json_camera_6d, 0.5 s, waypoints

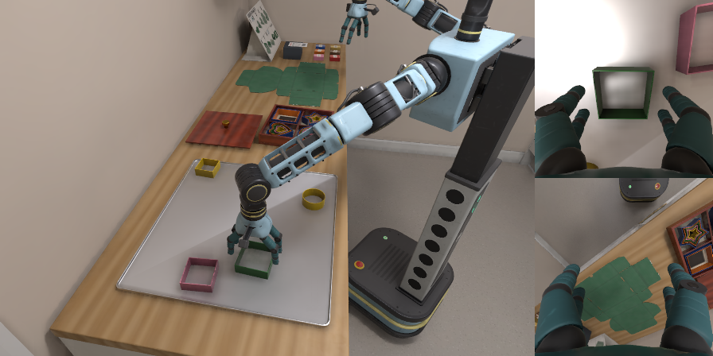R 370 -604 1430, 1 78 63, -71 44 -54, 112, tips 19 -66 131, 19 66 131, -19 66 131, -19 -66 131. L -32 184 857, 0 78 63, -97 -16 20, 101, tips 19 59 131, 19 -59 131, -19 -58 131, -19 58 131. Base. Camera 1589, 0 -78 -63
{"right": {"position": [0.370, -0.604, 1.430], "rotation": [0.702, 0.443, -0.557, -0.712, 0.444, -0.544], "gripper": 0.112, "thumb": [0.019, -0.066, 0.131], "index": [0.019, 0.066, 0.131], "middle": [-0.019, 0.066, 0.131], "ring": [-0.019, -0.066, 0.131]}, "left": {"position": [-0.032, 0.184, 0.857], "rotation": [-0.261, 0.604, -0.753, -0.965, -0.162, 0.204], "gripper": 0.101, "thumb": [0.019, 0.059, 0.131], "index": [0.019, -0.059, 0.131], "middle": [-0.019, -0.058, 0.131], "ring": [-0.019, 0.058, 0.131]}, "base": [0.000, 0.000, 0.000]}

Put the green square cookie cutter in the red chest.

{"right": {"position": [0.370, -0.604, 1.430], "rotation": [0.702, 0.443, -0.557, -0.712, 0.444, -0.544], "gripper": 0.112, "thumb": [0.019, -0.066, 0.131], "index": [0.019, 0.066, 0.131], "middle": [-0.019, 0.066, 0.131], "ring": [-0.019, -0.066, 0.131]}, "left": {"position": [-0.030, 0.203, 0.874], "rotation": [-0.257, 0.605, -0.753, -0.966, -0.159, 0.202], "gripper": 0.101, "thumb": [0.019, 0.059, 0.131], "index": [0.019, -0.059, 0.131], "middle": [-0.019, -0.059, 0.131], "ring": [-0.019, 0.059, 0.131]}, "base": [0.000, 0.000, 0.000]}
